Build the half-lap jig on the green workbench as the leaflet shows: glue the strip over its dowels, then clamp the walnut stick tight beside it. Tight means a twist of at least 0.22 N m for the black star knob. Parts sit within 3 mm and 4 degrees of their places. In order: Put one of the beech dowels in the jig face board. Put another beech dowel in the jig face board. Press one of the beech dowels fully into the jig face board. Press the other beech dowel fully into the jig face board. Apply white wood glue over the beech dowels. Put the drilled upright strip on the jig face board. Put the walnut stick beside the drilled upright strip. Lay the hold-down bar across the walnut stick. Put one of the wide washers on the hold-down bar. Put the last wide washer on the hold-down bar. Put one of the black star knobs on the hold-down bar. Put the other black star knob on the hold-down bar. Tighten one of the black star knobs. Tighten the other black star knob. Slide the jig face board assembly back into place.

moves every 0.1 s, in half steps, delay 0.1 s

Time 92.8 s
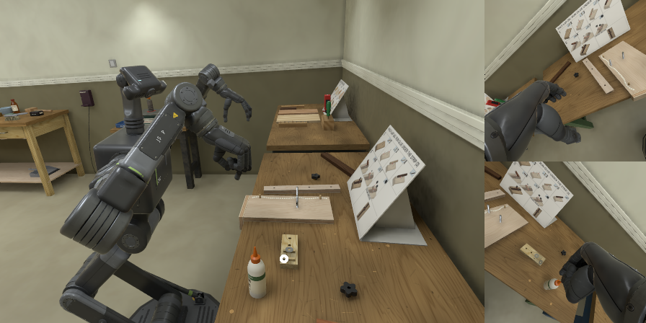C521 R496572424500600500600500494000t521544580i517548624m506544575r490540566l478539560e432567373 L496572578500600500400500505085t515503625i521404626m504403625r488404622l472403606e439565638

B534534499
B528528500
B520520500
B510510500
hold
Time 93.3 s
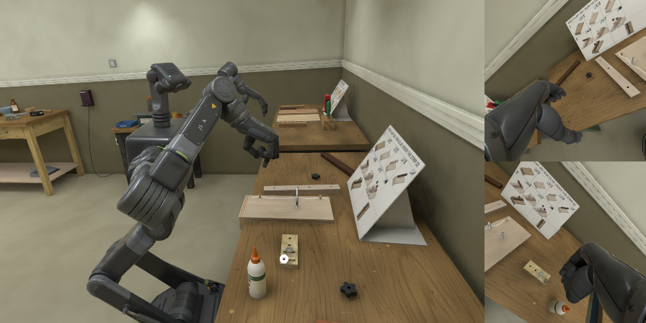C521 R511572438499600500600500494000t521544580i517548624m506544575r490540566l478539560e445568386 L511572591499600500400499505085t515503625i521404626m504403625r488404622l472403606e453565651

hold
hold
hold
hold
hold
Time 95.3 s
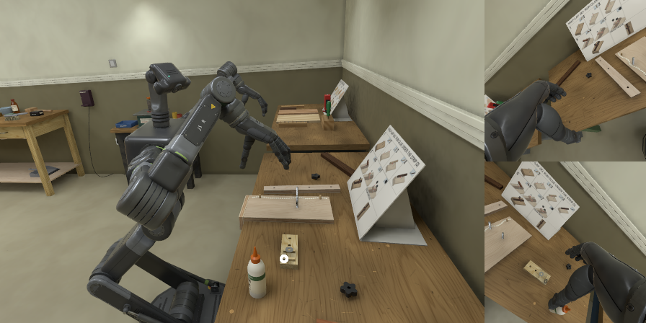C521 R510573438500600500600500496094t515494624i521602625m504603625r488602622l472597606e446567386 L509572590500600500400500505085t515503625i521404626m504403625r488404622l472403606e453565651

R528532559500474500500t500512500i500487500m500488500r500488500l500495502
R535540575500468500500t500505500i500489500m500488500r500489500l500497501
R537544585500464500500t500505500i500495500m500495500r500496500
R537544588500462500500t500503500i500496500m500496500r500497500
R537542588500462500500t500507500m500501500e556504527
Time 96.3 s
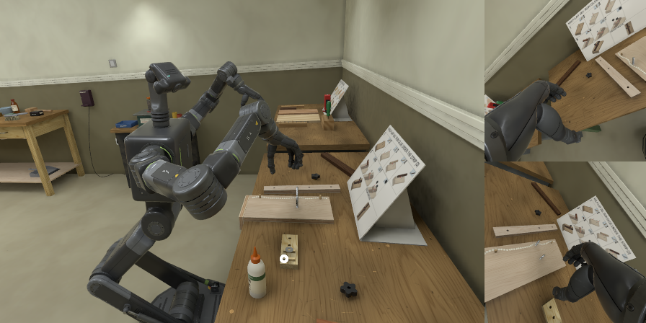C521 R528594477499600499585501553062t515509624i521585625m504586626r488587622l473589609e471571398 L510572591500600500400500505085t515503625i521404626m504403625r488404622l472403606e452565651

R540550585501462498500e556520551
R540550585501462498500
R539546584501462498500
R539546584501462498500
R537544582501462498500
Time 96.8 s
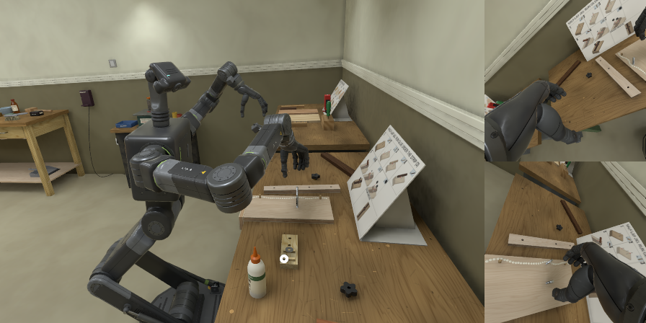C521 R540608502499600499559501581064t515507624i521586625m504586626r488587622l473589609e489579416 L510572591500600500400500505085t515503625i521404626m504403625r488404622l472403606e452565651

R536546584501462498500
R536544587501462498500
R536542587500462500500
R536542587501460498500e536520602
R534546583501462498500e527520603
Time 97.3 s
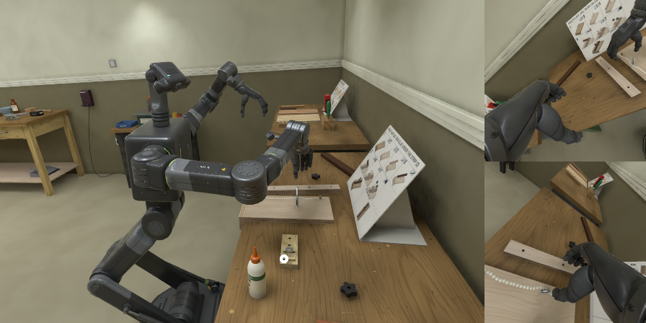C521 R550620525499600499527501596064t515507624i521586625m504586626r488587622l473589609e500586440 L510572591500600500400500505085t515503625i521404626m504403625r488404622l472403606e452565651

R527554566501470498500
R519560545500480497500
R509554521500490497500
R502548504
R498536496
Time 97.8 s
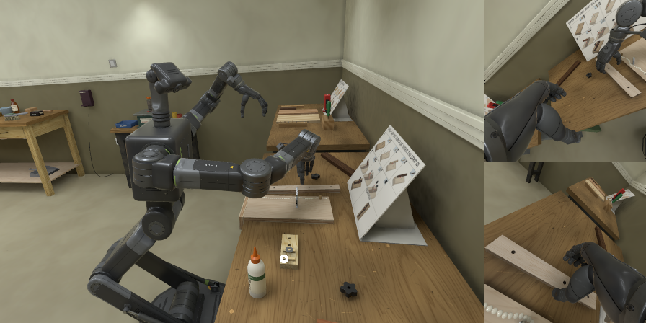C521 R555634536499600499511501599064t515507624i521586625m504586626r488587622l473589609e503593455 L510572591500600500400500505085t515503625i521404626m504403625r488404622l472403606e453565651

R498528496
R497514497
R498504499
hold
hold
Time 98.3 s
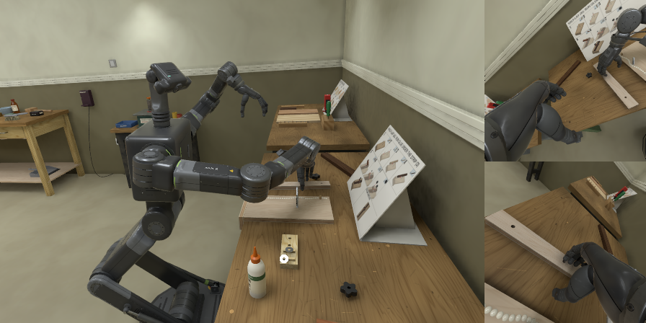C521 R555638536500600499511501599064t515507624i521586625m504586626r488587622l473589609e502595455 L510572591500600500400500505085t515503625i521404626m504403625r488404622l472403606e453565651

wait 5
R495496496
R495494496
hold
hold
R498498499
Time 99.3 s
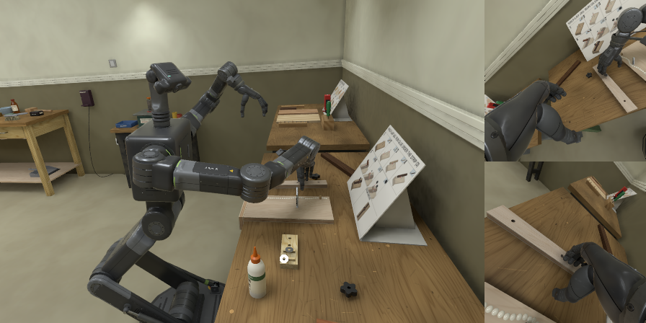C521 R555638535500600499511501599064t515507624i521586625m504586626r488587622l473589609e502595454 L510572591500600500400500505085t515503625i521404626m504403625r488404622l472403606e453565651

hold
R498488499
R496470499
R484462515
R466470539503502500500e505482510
R455482559
R452490562503502500500
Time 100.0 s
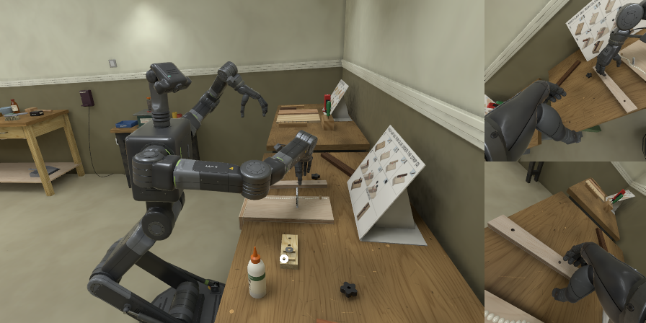C521 R552632539500600500512500599064t515507624i521586625m504586626r488587622l473589609e503592455 L510572591500600500400500505085t515503625i521404626m504403625r488404622l472403606e453565651

R459506547
R476524522500502500500
R492532503
R498526499
R498516499
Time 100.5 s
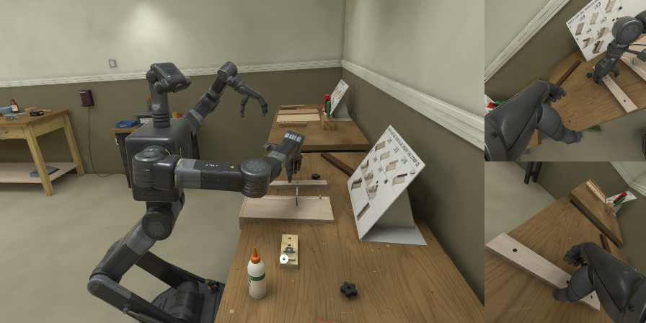C521 R544636549500600500513500599064t515507624i521586625m504586626r488587622l473589609e503594458 L510572591500600500400500505085t515503625i521404626m504403625r488404622l472403606e453565651

hold
R497500497
hold
hold
hold
R498498499
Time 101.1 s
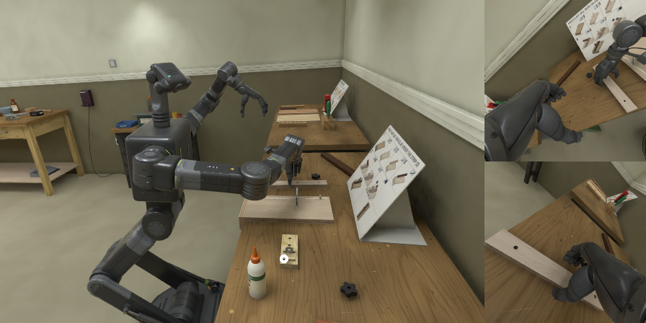C521 R544638549500600500513500599064t515507624i521586625m504586626r488587622l473589609e503595458 L510572591500600500400500505085t515503625i521404626m504403625r488404622l472403606e453565651

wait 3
R498510499
R500522500
R500526500
R500520497
R500512497
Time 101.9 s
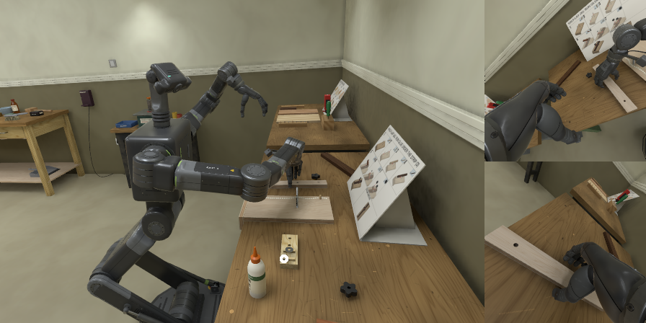C521 R544642549500600500513500599064t515507624i521586625m504586626r488587622l473589609e502598459 L510572591500600500400500505085t515503625i521404626m504403625r488404622l472403606e453565651

hold
hold
hold
Rt500505500i500495500m500495500r500495500l500496500
hold
Ri500495500m500495500r500495500l500496500
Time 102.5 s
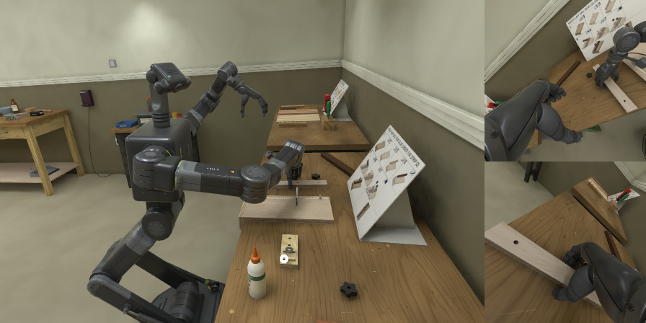C521 R545644549500600500513500599057t515511624i521582625m504583626r488584622l473585609e502598459 L510572591500600500400500505085t515503625i521404626m504403625r488404622l472403606e453565651

Rt500504500i500495500m500495500r500495500l500496500
Rt500504500i500495500m500495500r500495500l500496500
Rt500504500i500495500m500495500r500495500l500496500
Rt500504500i500495500m500494500r500495500l500496500
Rt500504500i500495500m500494500r500495500l500496500
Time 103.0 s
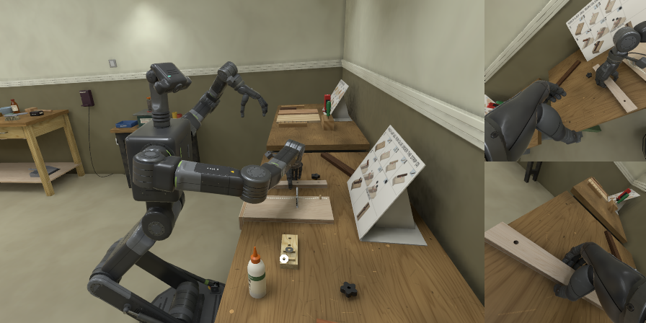C521 R545644549500600500513500599044t515516624i521575625m504575626r488577622l473579609e502598459 L510572591500600500400500505085t515503625i521404626m504403625r488404622l472403606e453565651

Rt500504500i500495500m500494500r500495500l500496500
Rt500504500i500495500m500500499r500495500l500496500
Rt500506499i500497499m500498499r500494500l500494500
Rt501520496i500491498m500495498r500496499l500493500
Rt502532491i500485496m500491498r500495499
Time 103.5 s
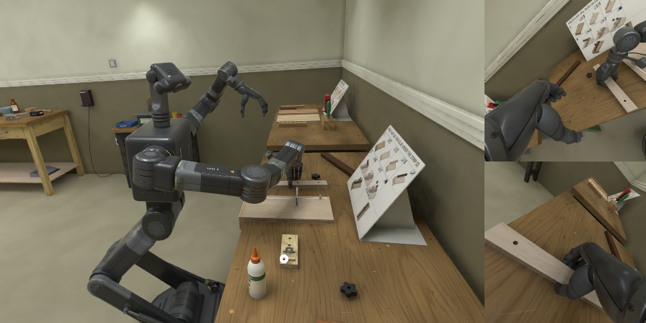C521 R545644549500600500513500599038t515518624i521571625m504572625r488571622l472571609e502598459 L510572591500600500400500505085t515503625i521404626m504403625r488404622l472403606e453565651

Rt503536488i500483495m500490497r500494498
Rt503536488i499481495m500489497l500498500
hold
Rt502535488
Rm501489497
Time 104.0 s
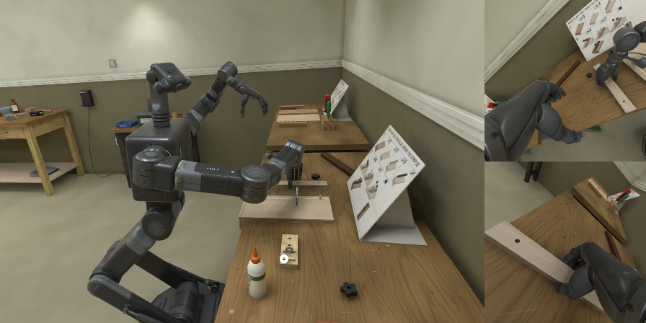C521 R545644549500600501513500599036t516521624i520571625m504571625r487571622l472568609e502598459 L510572591500600500400500505085t515503625i521404626m504403625r488404622l472403606e453565651

hold
R498494499
R497482497
R498466496
R500454497e504472498
R497444497e504466498
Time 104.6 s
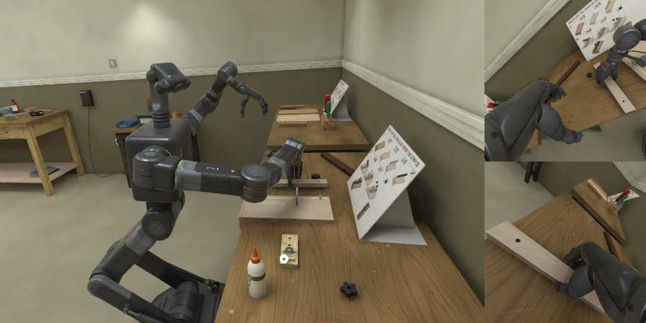C521 R545640549500600501513499599036t517521624i520572625m504571625r487571622l472568609e503595459 L510572591500600500400500505085t515503625i521404626m504403625r488404622l472403606e453565651

R494428489t500534488i500480494m500488496r501495499e505462488
R491420471e502460473
R487434439500502500500e496472441
R481454409502504501500e488484413
R478474391502506501500e479496399
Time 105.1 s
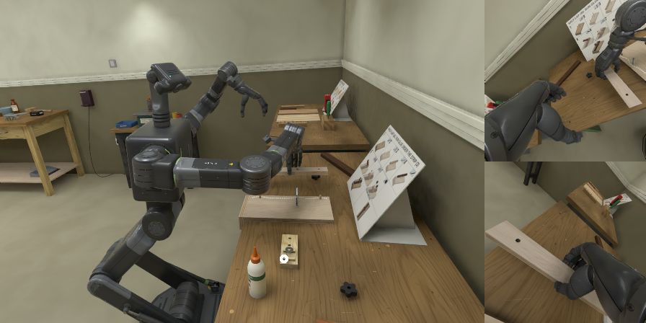C521 R543624541500600501514499599036t517521624i521572625m504571625r488571622l472568609e502588447 L510572591500600500400500505085t515503625i521404626m504403625r488404622l472403606e453565651

R479476389e473496403
R481478399500504500500
R485482413499504502500
R492498445t499534488
R494520474
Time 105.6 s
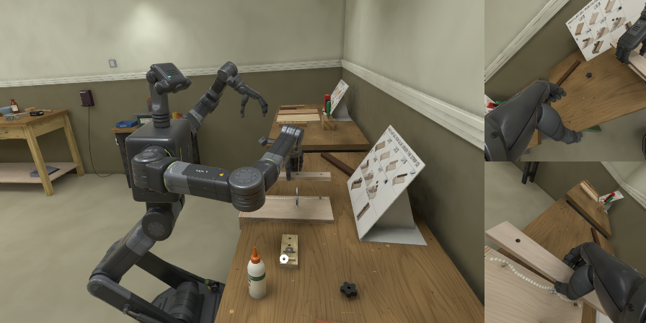C521 R539618515500600501518499598036t517521624i521571625m504571625r488571622l472568609e495588426 L510572591500600500400500505085t515503625i521404626m504403625r488404622l472403606e453565651

R497528492
R498524496
hold
R497502497
hold
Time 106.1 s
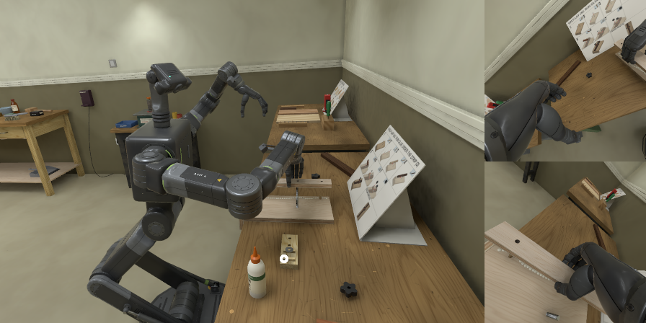C521 R538624514500600501518499598036t516520624i521571625m504571625r488571622l472568609e494590425 L510572591500600500400500505085t515503625i521404626m504403625r488404622l472403606e453565651

hold
hold
R498496499
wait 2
R496500499500496500500
R494504498500492500500
R494504498
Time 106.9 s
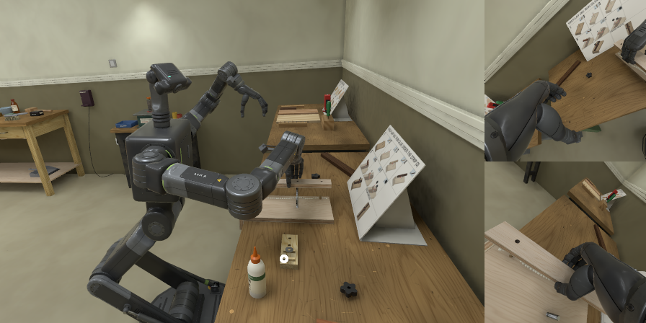C521 R538625514500600501516499599036t516520624i521571625m504571625r488571622l472568609e494591426 L510572591500600500400500505085t515503625i521404626m504403625r488404622l472403606e453565651

hold
hold
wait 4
R498502499502500501500
R499506502
R497510500
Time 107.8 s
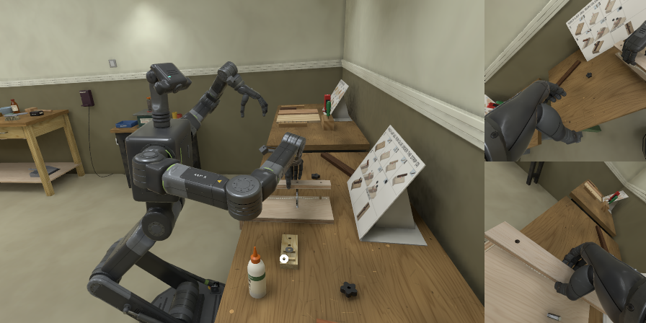C521 R538626514499600501515499599036t516520624i521571625m504571625r488571622l472568609e494592426 L510572591500600500400500505085t515503625i521404626m504403625r488404622l472403606e453565651

R496512499t499534488i500481495m501488496
R497518497
R497522497
R497524497
R498522499
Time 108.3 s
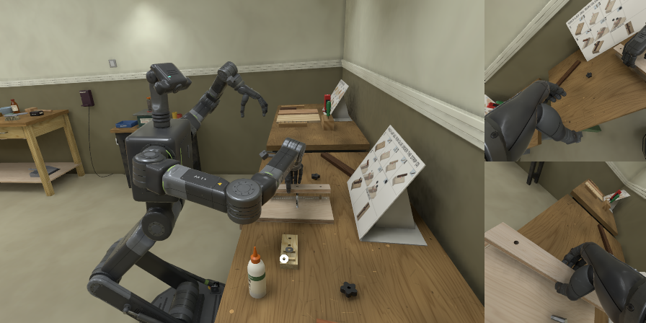C521 R537632514499600501515499599036t515520624i521571625m504571625r488571622l472568609e494595426 L510572591500600500400500505085t515503625i521404626m504403625r488404622l472403606e453565651

R498512499
hold
hold
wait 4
R497498497500502500500
R498500499500506500500e498494496
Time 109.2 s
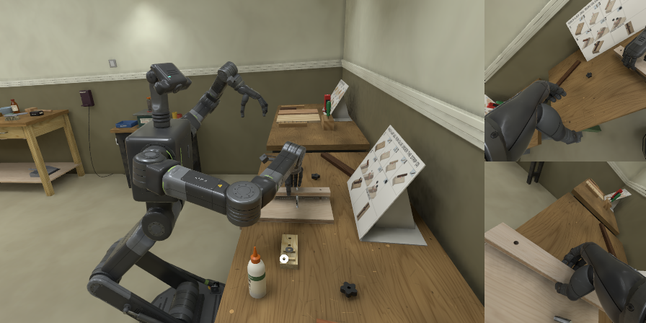C521 R538634514499600501515499599036t515520624i521571625m504571625r488571622l472568609e494596426 L510572591500600500400500505085t515503625i521404626m504403625r488404622l472403606e453565651

R498504499e498494496
R498506496
R498508496t501535488
R500510497
R498512499
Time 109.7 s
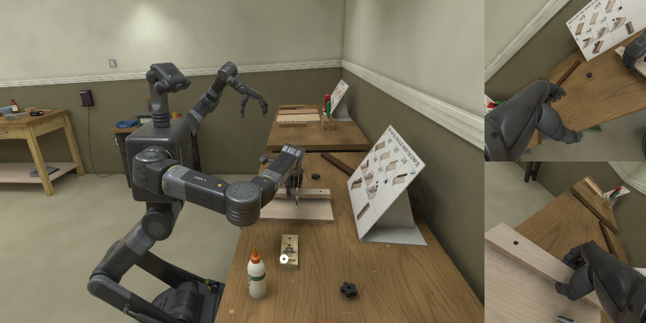C521 R538636514499600501517499598036t515520624i521571625m504571625r488571622l472568609e493596425 L510572591500600500400500505085t515503625i521404626m504403625r488404622l472403606e453565651

R498514499
R498514499
R498512499
R498508499
hold
